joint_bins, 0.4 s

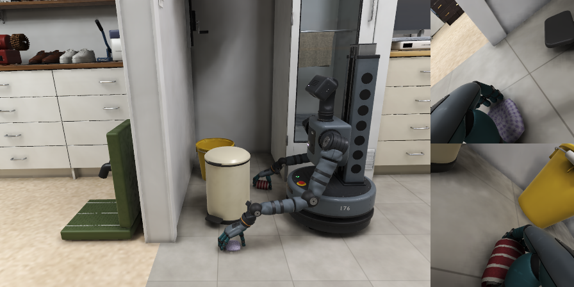R joints -33 26 9 112 5 -41 29, 317 -336 24, 10 -7 -99, 95 -28 11, 96, tips 15 -9 124, 21 103 125, 4 100 125, -12 100 122, -28 100 105. L joints 21 12 2 65 15 -49 -5, 532 264 14, 2 -2 -100, -100 -6 -1, 92, tips 15 6 124, 21 -99 126, 4 -102 125, -12 -100 122, -28 -100 105. Torso joints 40. Camera 549 1454 898, 4 -95 -30, -100 -3 -3

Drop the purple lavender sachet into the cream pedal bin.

128 127 128 128 127 128 128 197 128 134 129 128 125 129 128 127 128 128 126 128 128 126 129 128 130 124 127 130 129 131 147 128 119 128 128 137 128 128 138 128 128 137 128 128 136 130 128
